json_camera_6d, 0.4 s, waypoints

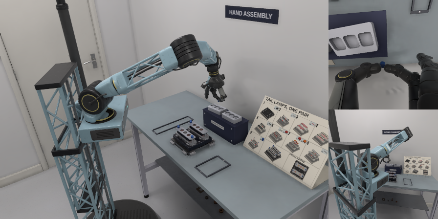R 344 -63 1766, 25 82 51, -41 -38 83, 6, tips 0 -17 159, 30 97 175, 0 12 161, -30 97 175. Base. Camera 936, -10 -88 -46
{"arm": {"position": [0.344, -0.063, 1.766], "rotation": [-0.878, 0.416, -0.237, -0.406, -0.383, 0.830], "gripper": 0.006, "thumb": [0.000, -0.017, 0.159], "index": [0.030, 0.097, 0.175], "middle": [0.000, 0.012, 0.161], "ring": [-0.030, 0.097, 0.175]}, "base": [0.000, 0.000, 0.000]}

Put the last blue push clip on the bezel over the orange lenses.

{"arm": {"position": [0.304, -0.048, 1.683], "rotation": [-0.937, 0.338, -0.092, -0.238, -0.421, 0.875], "gripper": 0.000, "thumb": [0.000, -0.013, 0.156], "index": [0.030, 0.095, 0.176], "middle": [0.000, 0.004, 0.157], "ring": [-0.030, 0.095, 0.177]}, "base": [0.000, 0.000, 0.000]}
